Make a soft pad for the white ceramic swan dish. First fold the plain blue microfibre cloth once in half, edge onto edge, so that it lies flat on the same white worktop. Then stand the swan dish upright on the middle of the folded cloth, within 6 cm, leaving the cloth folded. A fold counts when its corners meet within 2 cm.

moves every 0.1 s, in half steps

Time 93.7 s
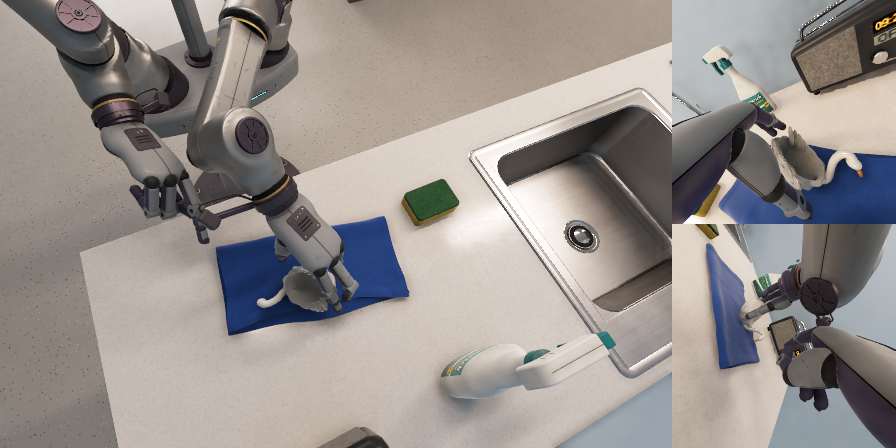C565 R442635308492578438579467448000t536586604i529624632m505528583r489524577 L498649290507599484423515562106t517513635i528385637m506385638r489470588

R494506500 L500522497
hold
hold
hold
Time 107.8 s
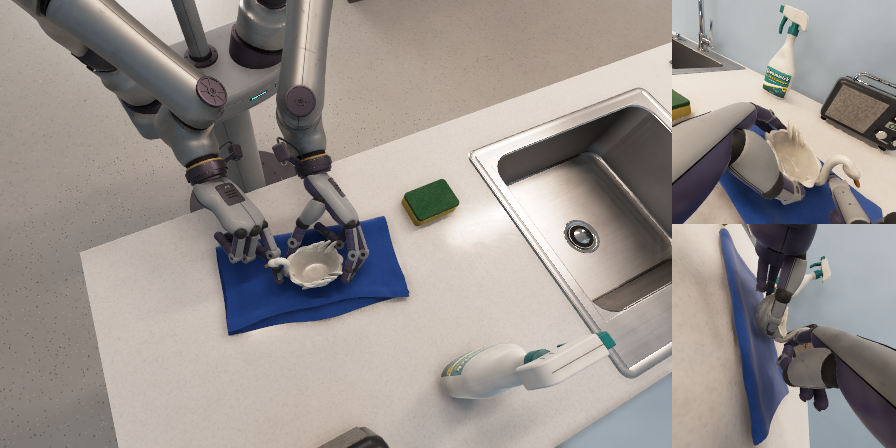C565 R469655299492578438579467448000t536586604i529624633m505528583r489524577 L501655300469560427408499539087t515494638i528391636m506388639r489471578

L497498500t501502500
L497498500t500505500m500497500
Li500499500
Lm500497500
Lt499505499i500499500
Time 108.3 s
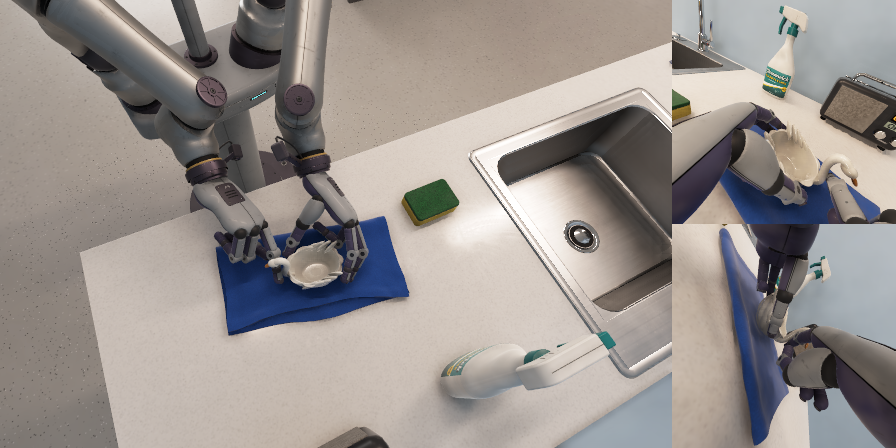C565 R469655299492578438579467448000t536586604i529624633m506528583r489524577 L500654300469560427408499539095t515499639i528390636m506384639r489471578

Lt499505499i500499500
Lt499505499m500499499
Lt499504499i500499500m500499499
Lt499504499i500499500m500499499
Lt499504499i500499500m500498500
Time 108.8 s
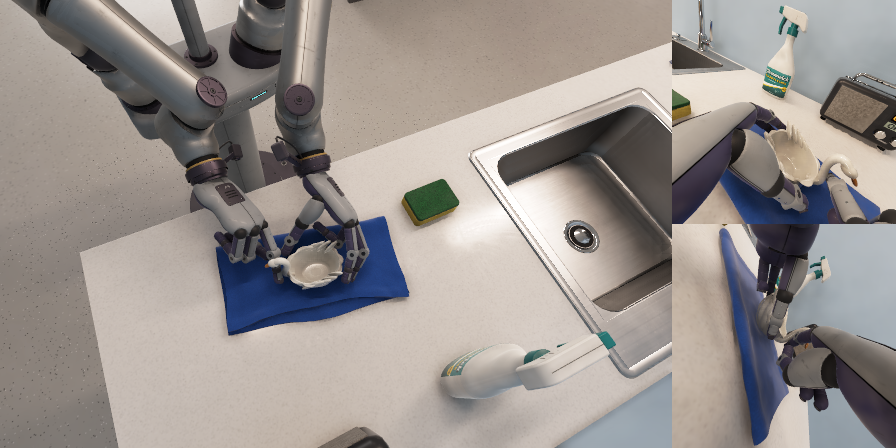C565 R469655299492578438579467448000t536586604i529624633m505528583r489524577 L500654300469560427408499539104t514506637i528388636m505382638r489471578

Li500499500m500498500
Li500499500
Li500499500
Li500498500
hold
Li500498500
Li500497499
hold
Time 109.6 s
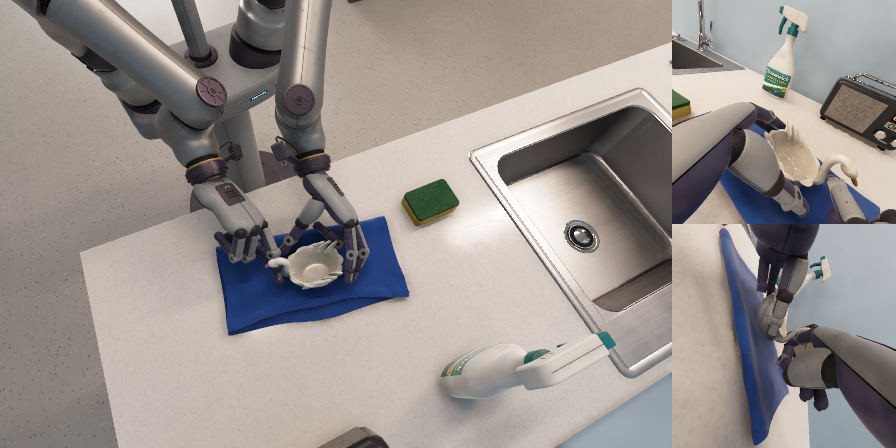C565 R469655299492578438579467448000t536586604i529624633m505528583r489524577 L500654300469560427408499539106t513508637i529384636m506380638r489471578

R497500500 Li500497499
hold
hold
Li500499500
hold
Li500499500
Li500498499
Li500497499
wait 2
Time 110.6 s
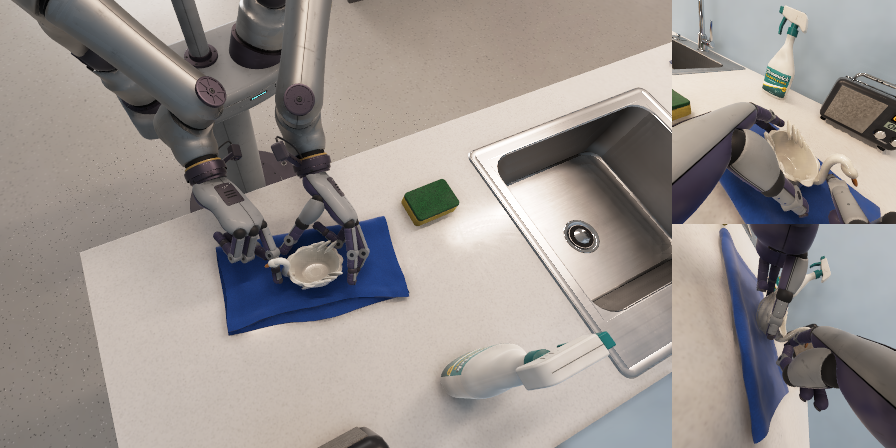C565 R469655299492578438579467448000t536586604i529624632m505528583r489524577 L500654300469560427408499539106t513508637i529378634m506380638r489471578

L502494507i500498499
L505484515i500498499
L512466529i500498499
L517452541
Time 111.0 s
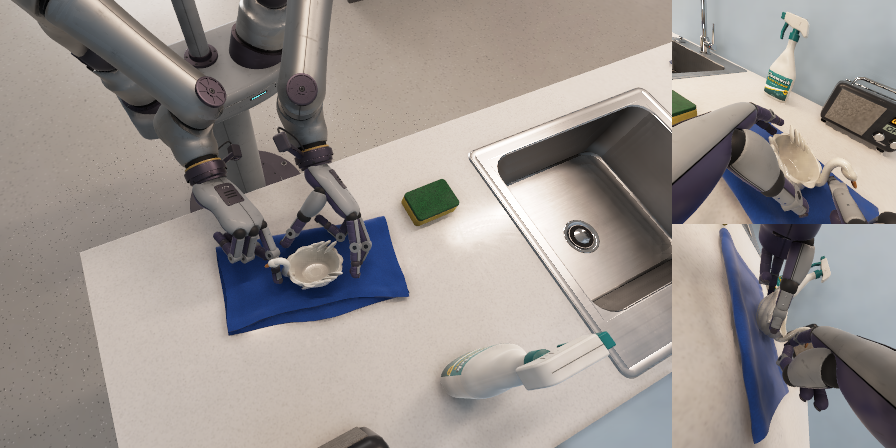C565 R469655298492578438579467448000t536586604i529624632m505528583r489524577 L501651303469560426408499539106t513508637i529376633m505380638r489471578

L519442548
L516442551
L512442550
L509442548
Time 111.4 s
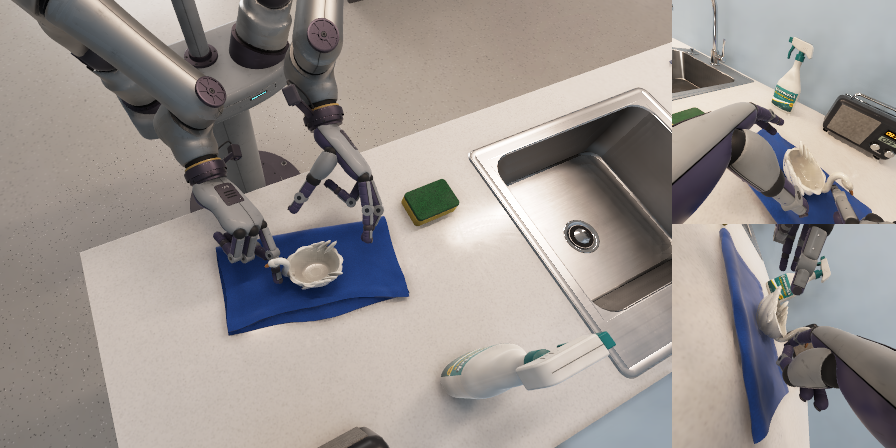C565 R469655299492578438579467448000t536586604i529624633m506528583r489524577 L505638314469560426408500539106t513508637i529375633m506380638r489471578

L507446543
L507454538
L506464529
L504474520
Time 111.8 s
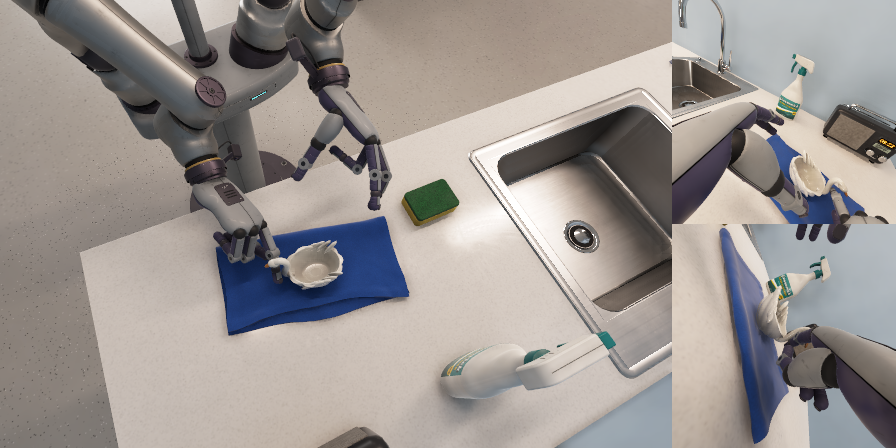C565 R469655299492578438579467448000t536586604i529624632m505528583r489524577 L506627322469560426408499538106t513508637i529375633m505380638r489471578

L502488510
L500496506500500500500
L500500500
hold
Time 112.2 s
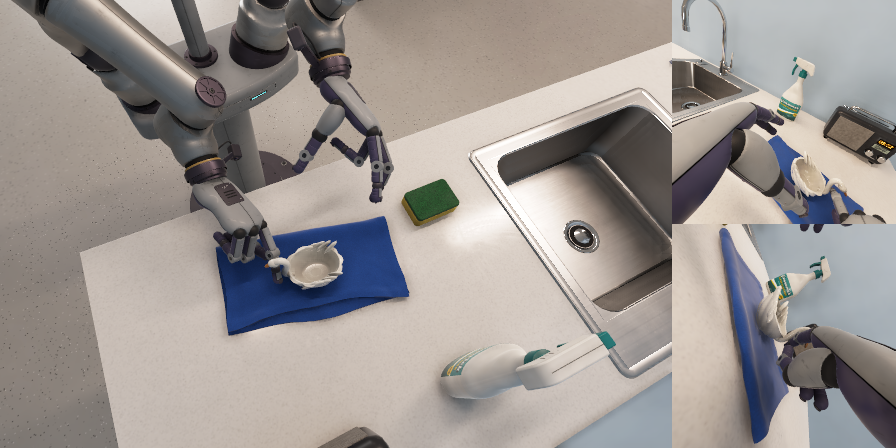C565 R469655299492578438579467448000t536586604i529624633m505528583r489524577 L507626324469560427408499539106t513508637i529375633m506380638r489471578

hold
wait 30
R497500500
R494502500
R492500503
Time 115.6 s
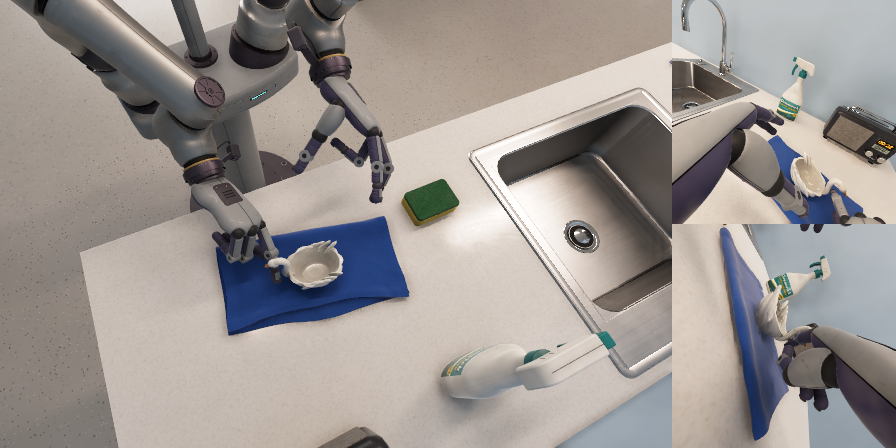C565 R468655299492578438579467448000t536586604i529624632m505528583r489524577 L507626324469560427408499539106t513508637i529375633m505380638r489471578

R489498506
R486494509
R485488514
R482478524
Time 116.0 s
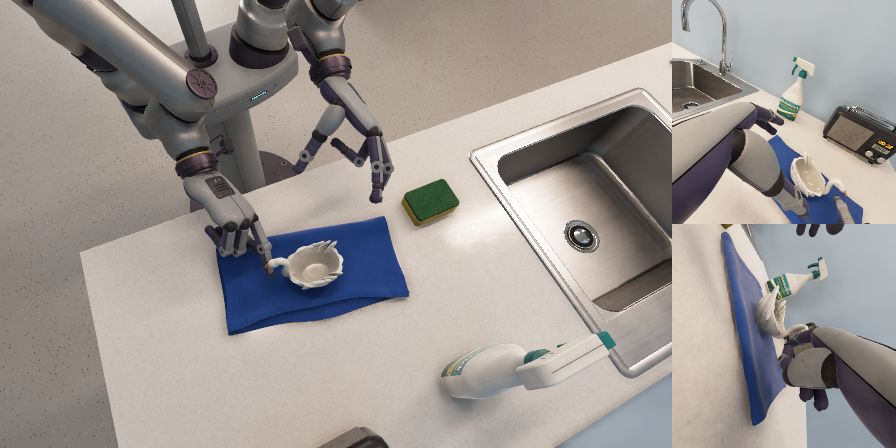C565 R465653301492578438579467448000t536586604i529624632m506528583r489524577 L507626324469560427408499539106t513508637i529375633m506380638r489471578

R476470530
R467460535
R458448535
R453440536
